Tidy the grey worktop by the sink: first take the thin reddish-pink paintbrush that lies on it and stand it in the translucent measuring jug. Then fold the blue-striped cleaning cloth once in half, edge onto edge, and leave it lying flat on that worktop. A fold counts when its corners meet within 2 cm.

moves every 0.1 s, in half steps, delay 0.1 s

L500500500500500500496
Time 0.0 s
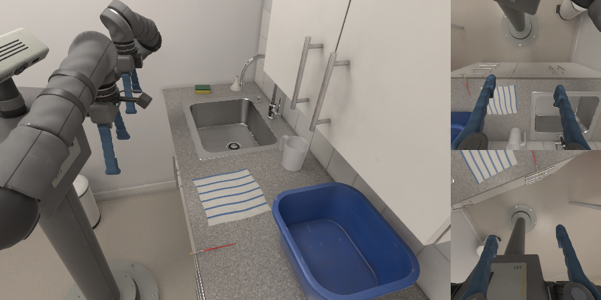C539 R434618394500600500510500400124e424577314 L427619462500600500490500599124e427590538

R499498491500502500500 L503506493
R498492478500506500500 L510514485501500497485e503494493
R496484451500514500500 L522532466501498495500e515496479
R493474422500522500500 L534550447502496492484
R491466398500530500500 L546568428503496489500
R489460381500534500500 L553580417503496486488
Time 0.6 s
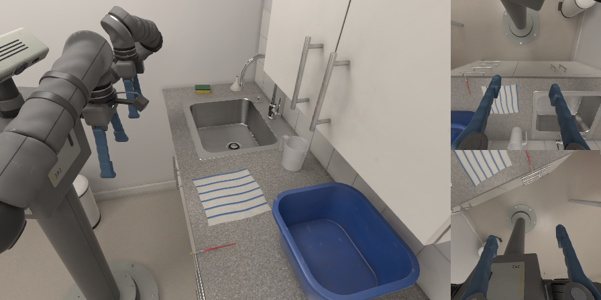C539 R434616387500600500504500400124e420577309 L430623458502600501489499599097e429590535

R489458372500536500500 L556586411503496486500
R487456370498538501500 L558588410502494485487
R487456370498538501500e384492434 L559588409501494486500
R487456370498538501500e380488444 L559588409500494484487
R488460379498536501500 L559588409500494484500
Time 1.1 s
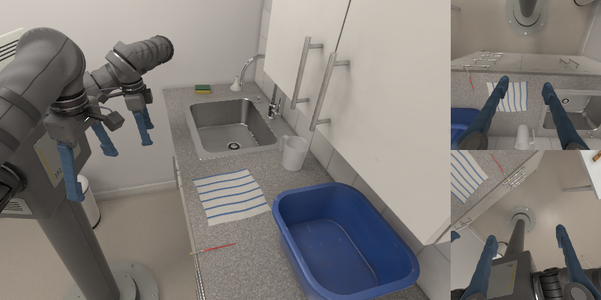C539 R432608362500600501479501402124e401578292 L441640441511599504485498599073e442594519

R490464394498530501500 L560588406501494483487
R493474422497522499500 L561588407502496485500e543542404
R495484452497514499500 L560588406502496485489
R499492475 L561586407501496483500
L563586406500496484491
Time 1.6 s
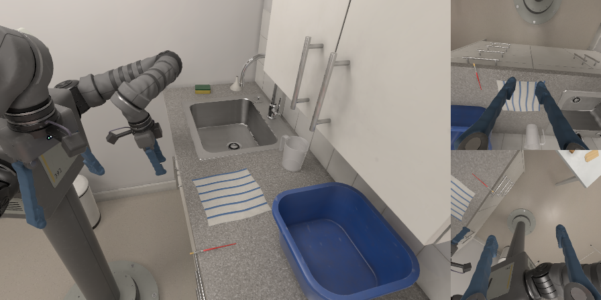C539 R430601342500600501460501408124e384577285 L453658422520598507481497598038e452602500

L561586407500494484500
L561586407500494484497
L560586406501496483500e511552402
L562584405501496483500
L561582407500496484500
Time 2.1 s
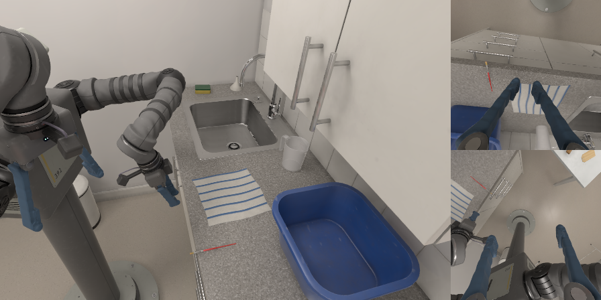C539 R430601341500600500459500409124e384577285 L467677401531595510476498597026e456613476

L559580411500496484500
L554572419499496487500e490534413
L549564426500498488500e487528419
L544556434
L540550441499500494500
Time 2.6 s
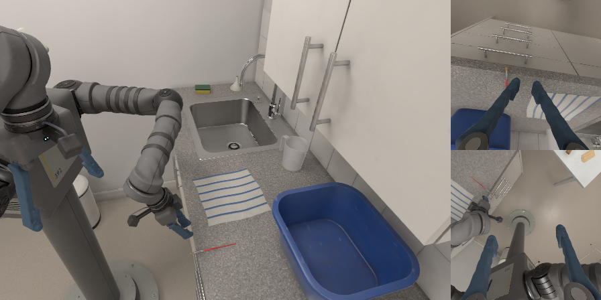C539 R430601341500600500459500409124e384577285 L477691385538592512474499596026e455619460

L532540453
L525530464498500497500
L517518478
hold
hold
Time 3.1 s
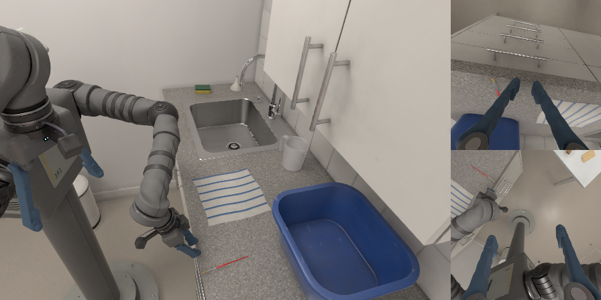C539 R430601341500600500459500409124e384577285 L483699376540591512473500596026e453624451

hold
L503500498
L514494489
L532488479
L551486465499500498500
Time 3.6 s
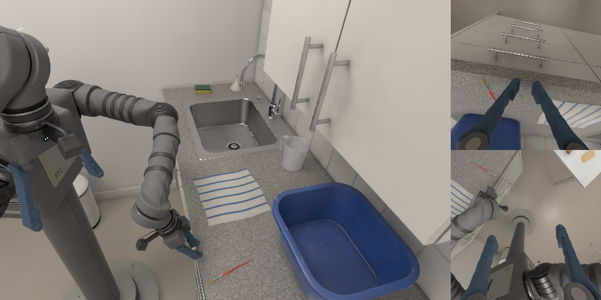C539 R430601341500600500459500409124e384577285 L484699375541591511473500596026e452625450

L567488456496502498500
L577494449493504497500
L582498446492506495500
L579504448491506493500
L568508454491504493500
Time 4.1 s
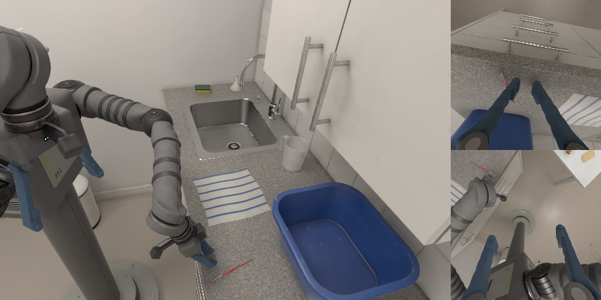C539 R430601341500600500459500409124e384577285 L497698367541591509474502597026e449626441

L547516470
L525520483495502496474
L510518494
L503514498
hold
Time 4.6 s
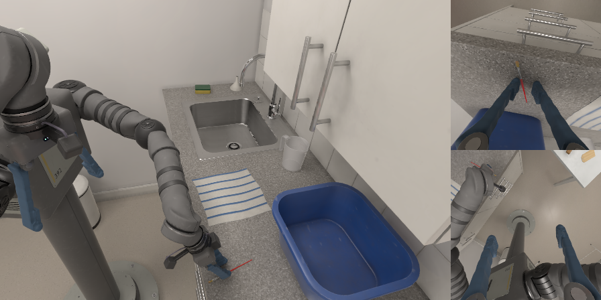C539 R430601341500600500459500409124e384577285 L506700361544590505476506597026e445631434

L501506497
hold
L498506501
R500500500 L492506507500504500500
L484506516500508500500e521504539
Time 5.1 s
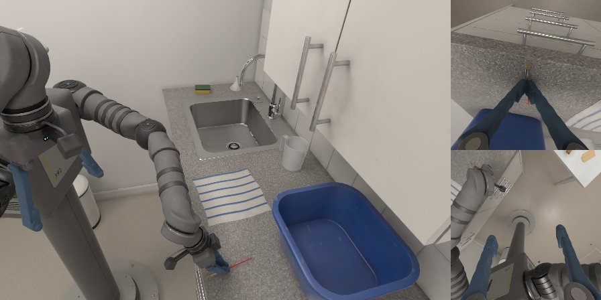C539 R430601341500600500459500409124e384577285 L506701361544590504477507597000e445631434

L474506527501512502500e529502557
L467506534501514502500
L465506539501516502500
L462506541501516502500
L462506541501516502500
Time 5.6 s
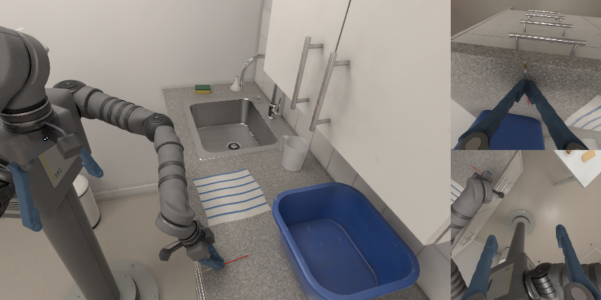C539 R430601341500600500459500409124e384577285 L502701365545589500485508599000e450631445

R500500500 L462508541501516502500
L466508537502516503500
L470508532502514503526
L478506522
L488504514
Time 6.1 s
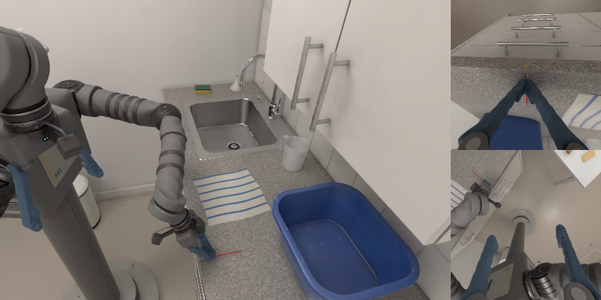C539 R430601341500600500459500409124e383577285 L495701372545589495496508600000e454629457

L492502507
L496498505
L496492505503496501500
L492484502503492501500
L479484492505480501500
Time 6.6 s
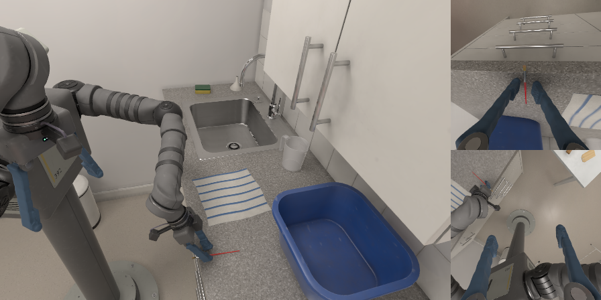C539 R430601341500600500459500409124e383577285 L493701374544590495497507600026e455628459

L462490483509470504500
L455498480510464506500
L457502483509466504500
L471502490507476503500
hold
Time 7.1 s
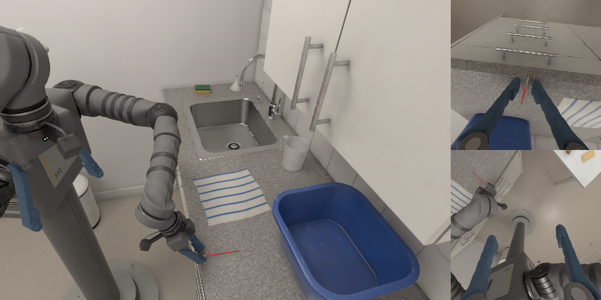C539 R430601341500600500459500409124e384577285 L486699371542591509477501597026e451625446

hold
hold
hold
L498508501500504500500e504512507
L499514503500510500500
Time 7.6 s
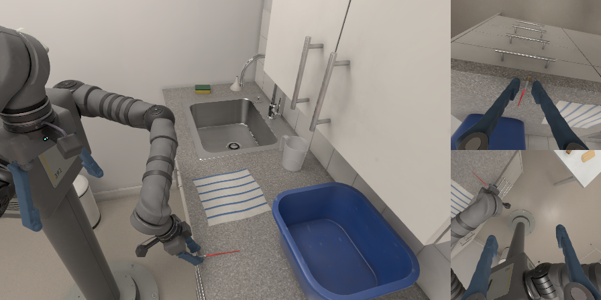C539 R430601341500600500459500409124e383577285 L485699370541591511474500596026e450624445

L499522505500512500500
L499522505500512500500
L498516504500510500500
hold
hold
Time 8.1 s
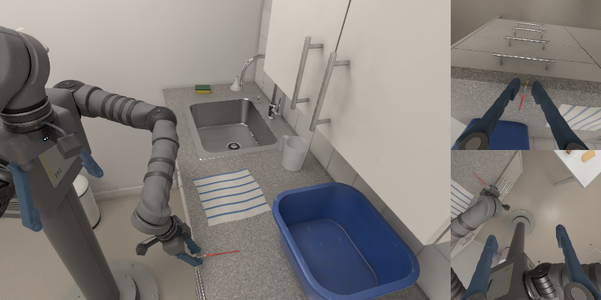C539 R430601341500600500459500409124e383577285 L484702371542591508481500598026e452627448

L500504500500500500474
hold
hold
hold
L500500500
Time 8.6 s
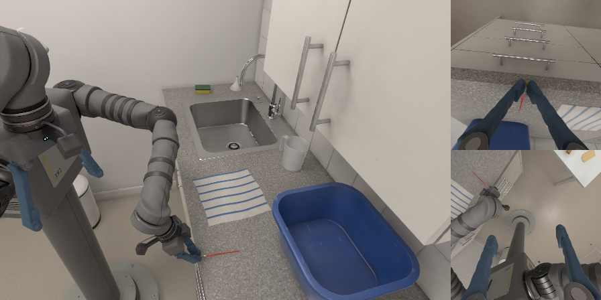C539 R430601341500600500459500409124e384577285 L484703371542591508481500598004e452627448

hold
L500498500
L500490500
L500478500
L500458500
L500444500
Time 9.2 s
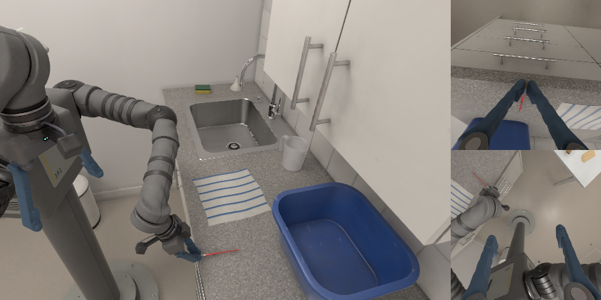C539 R430601341500600500459500409124e383577285 L484701371542591508481500598004e452626448

L500444500
L500456500
L500472500
hold
hold
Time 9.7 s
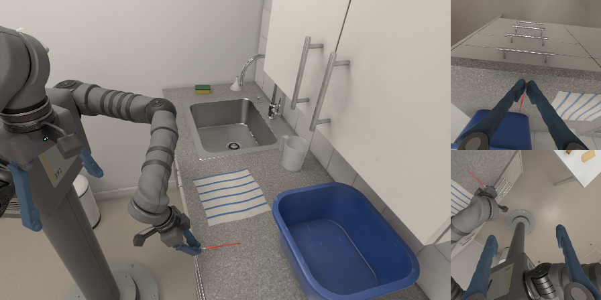C539 R430601341500600500459500409124e383577285 L484692371542591508481500598004e452620448

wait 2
L503492505496496498500
L507480512492492495500
L514462524486484492500e513490541
L519446535479478489500
L525434546476470487500e515464568
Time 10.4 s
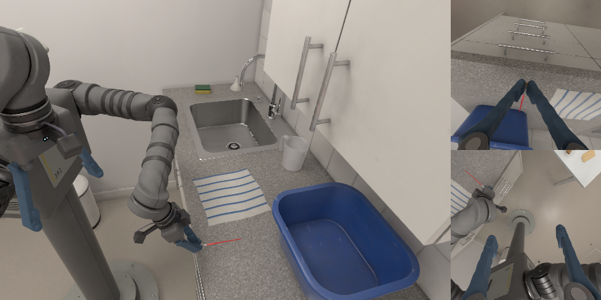C539 R430601341500600500459500409124e383577285 L485689373543590506477504597004e453618451

L528428551473468486500e512456574
L531428556470466485500e511460580
L533430559468466486500e507460586
L535434563466466486500e504460588
L537436566467466487500
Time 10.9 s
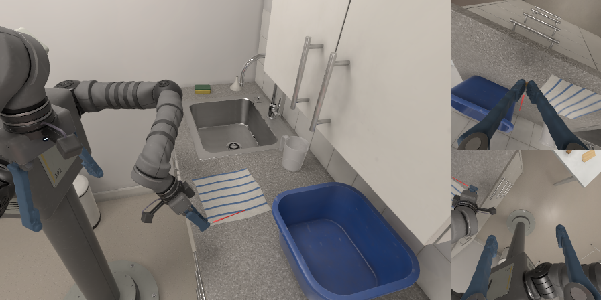C539 R430601341500600500459500409124e383577285 L491675383552586499459526587004e455611467

L538440568465468488500
L540444571465468488500e496486595
L543446572463470489500e493484597
L543448572463470489500
L544452574462470490500
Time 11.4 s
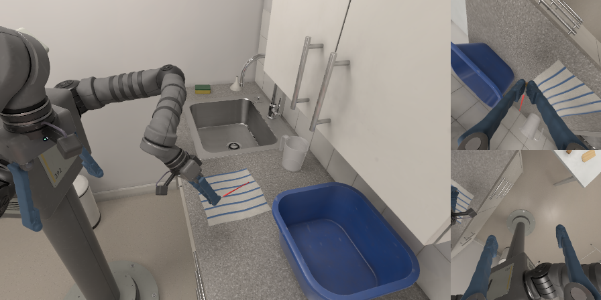C539 R430601341500600500459500409124e383577285 L499663397560580491444549567004e455607486

L545456576462470490500
L546458577462472490500
L547460579460472491500
L547462579460472491500
L550464580459472494500
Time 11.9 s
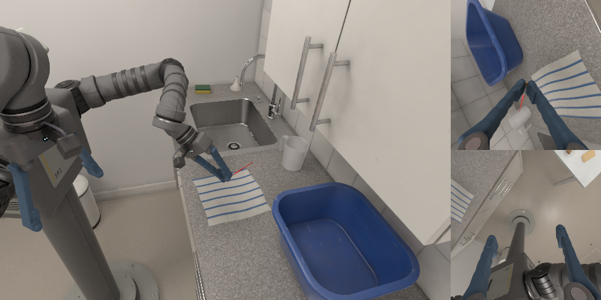C539 R430601341500600500459500409124e383577285 L508653412567572483437568538004e452610506

L549466578459474494500
L550468580457476495500
L551470581457476495500
L551472581457478495500
L553474580456478496500
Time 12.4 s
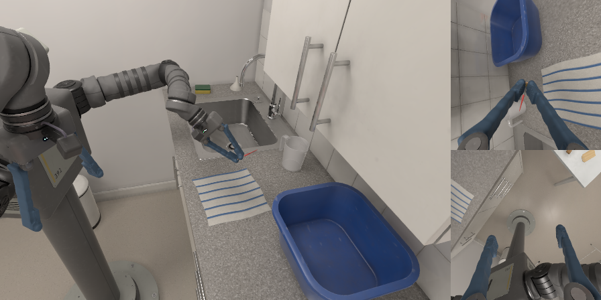C539 R430601341500600500459500409124e383577285 L518646428574564476436576505004e446618523

L553474580456478496500
L553476580456480496500
L554476579454480497500
L555478581454482497500
L555480581452482498500
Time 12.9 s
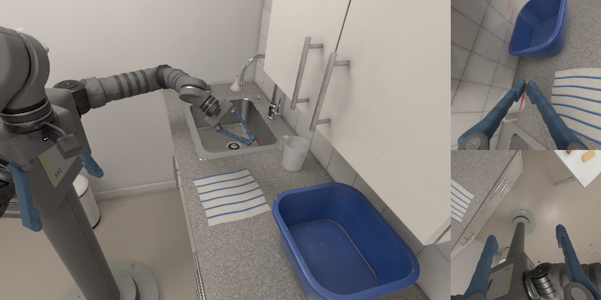C539 R430601341500600500459500409124e383577285 L529641444579554470439574472004e439629535

L557482580453484500500
L557484580453484500500
L559484579453486500500
L559486579452486501500
L561486578452488501500
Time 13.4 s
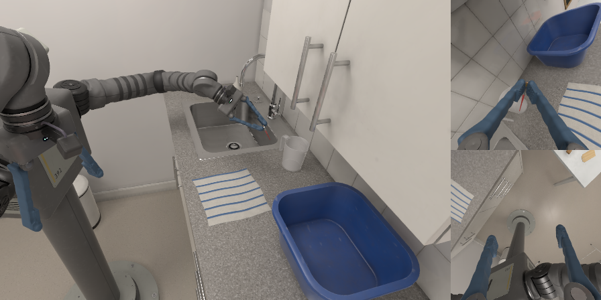C539 R430601341500600500459500409124e383577285 L540637460582543463443559443004e432638542

L562488577453488503500
L566490575453488503500
L566492572451490504500
L571492565451492504500
L574494558451492504500
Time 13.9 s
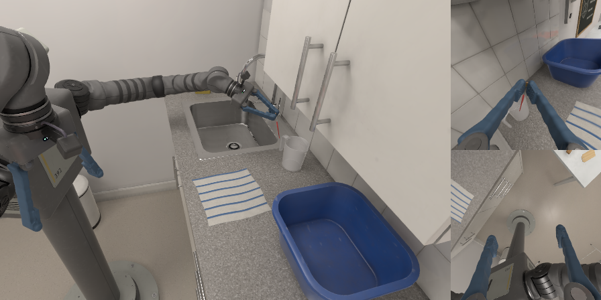C539 R430601341500600500459500409124e383577285 L553635476585531457448535422004e430644543

L575496548454494504500
L571498541456494505500
L559498532464494503500
L544500523473496502500
L526500512
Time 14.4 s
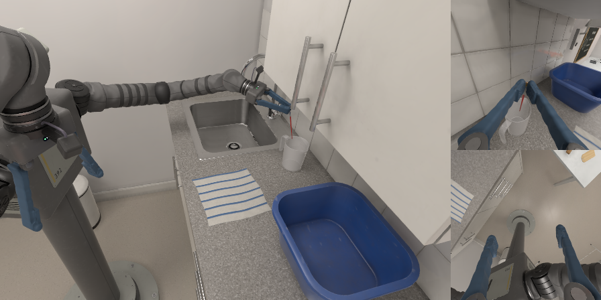C539 R430601341500600500459500409124e383577285 L568634486585519452450504413004e436649535

L513502506
hold
hold
hold
L505512497503500505500
L513528495505500513500
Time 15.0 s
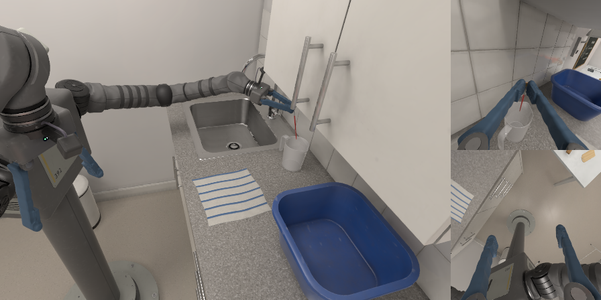C539 R430601341500600500459500409124e384577285 L571634487586517452451500413004e437649533

L522552489511500522500
L531574486517498529500
L537592480522498536500
L540600481524498539500
L535600481523500538500
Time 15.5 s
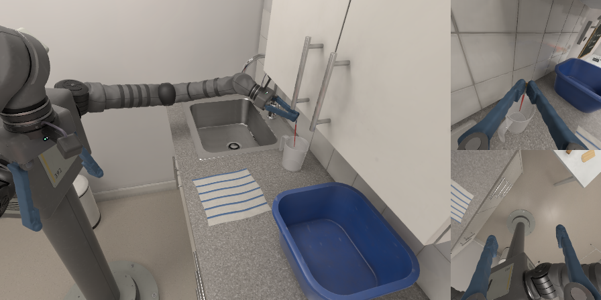C539 R430601341500600500459500409124e384577285 L575645485582533453451500413004e442645528

L530594484520500533500
L521580488514498524500
L512564493509498515500
L505544497
L501530502502500503514
